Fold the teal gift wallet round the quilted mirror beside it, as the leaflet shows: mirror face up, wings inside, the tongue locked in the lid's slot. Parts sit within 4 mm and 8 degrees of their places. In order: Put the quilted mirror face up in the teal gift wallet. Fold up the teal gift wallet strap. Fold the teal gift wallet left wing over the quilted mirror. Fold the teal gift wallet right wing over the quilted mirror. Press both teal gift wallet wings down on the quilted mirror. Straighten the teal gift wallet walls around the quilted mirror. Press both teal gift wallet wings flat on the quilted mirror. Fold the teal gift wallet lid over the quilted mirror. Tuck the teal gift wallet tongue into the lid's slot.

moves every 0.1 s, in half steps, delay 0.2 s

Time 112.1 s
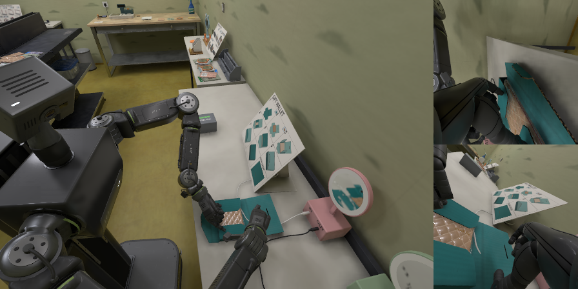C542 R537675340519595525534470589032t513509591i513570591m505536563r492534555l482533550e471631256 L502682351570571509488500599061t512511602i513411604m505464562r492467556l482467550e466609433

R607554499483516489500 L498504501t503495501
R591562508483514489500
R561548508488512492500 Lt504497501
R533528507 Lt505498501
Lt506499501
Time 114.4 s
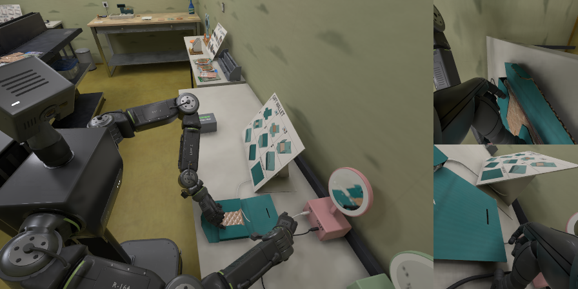C542 R559686340527596511542478588031t513509591i513570591m505536563r492534555l482533550e477634277 L502682351571570509488500599053t512507603i513420606m505464562r492467556l482467550e466610433

Li502500500
Li502499500
hold
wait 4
R497506503506498498500
R495512508512496493500
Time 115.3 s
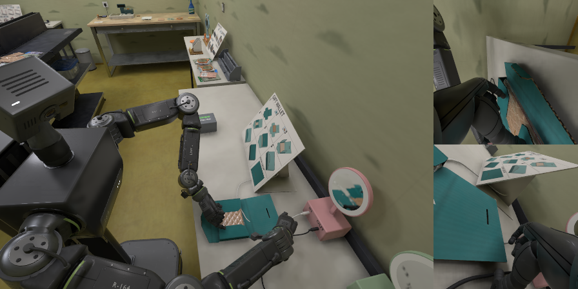C542 R559686340527596511542478588031t513509591i513570591m505536563r492534555l482533550e477634277 L502682351570570509488500599053t512507603i513420606m505464562r492467556l482467550e466610433

R492510518518494491500
R490500525521496488500 Li502499500
R490486525521496488500
R490472519521496488500
R487456511522494489500
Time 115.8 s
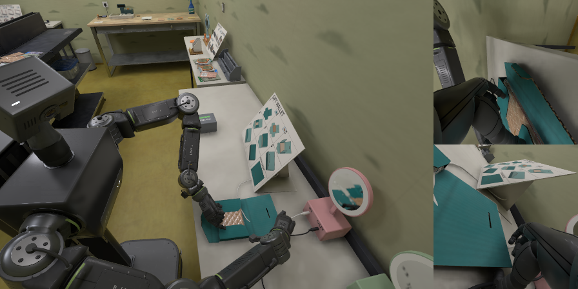C542 R558687343531593521538468587031t513509591i513570591m505536563r492534555l482533550e475638277 L502682351570570509488500599053t512507603i513420606m505464562r492467556l482467550e466610433

R483444507524490489500
R476434505524490489500
R473430502522488489500e489502459
R468432500516488492500e490494457 Li502498500
R464434497510486494500
